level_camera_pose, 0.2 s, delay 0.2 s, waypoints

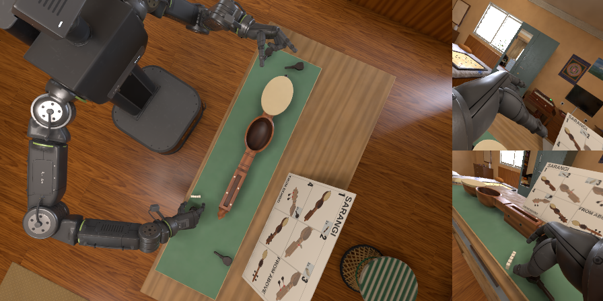R -127 1027 -100, 12 88 46, 99 -11 -6, 34, tips 13 8 105, 13 72 106, 6 37 62, -8 34 55, -18 33 50. L 137 791 338, 37 11 -92, -92 20 -34, 60, tips 13 11 103, 13 -88 104, 5 -37 63, -8 -33 55, -18 -32 50. Base. Camera 1095, -1 100 9, 100 1 0
R468757225512588546599489494034t500500500i500500500m500500500r500500500l500500500 L534698335537511408408520466060t500500500i500500500m500500500r500500500l500500500 B500500500

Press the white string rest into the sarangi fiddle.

R468757226529590534596472492036t500498500i500501500 Li500499500r500499500
